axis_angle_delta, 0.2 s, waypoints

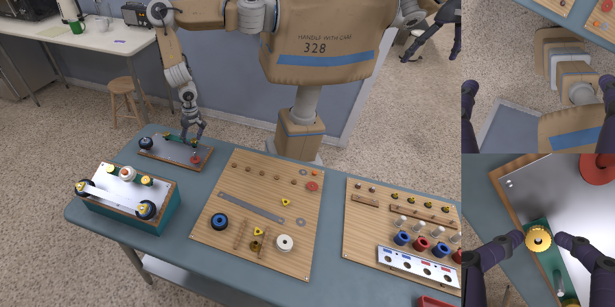R 110 -514 935, 0 0 -100, 62 -79 0, 32, tips 0 -24 146, 0 25 146. L 282 200 1341, 0 0 -100, 0 -100 0, 126, tips 0 75 146, 0 -74 147. Base. Camera 915 -449 1653, -70 8 -71, 11 99 0

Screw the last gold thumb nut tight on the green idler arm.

right position: -0.1 0.0 0.0; gripper: 3.6; thumb: 0.0 -0.3 0.0; index: 0.0 0.1 0.0
left position: 0.0 0.0 0.0; rotation: -0.64 -0.77 -0.02 0.1
base: 0.0 0.0 -0.1
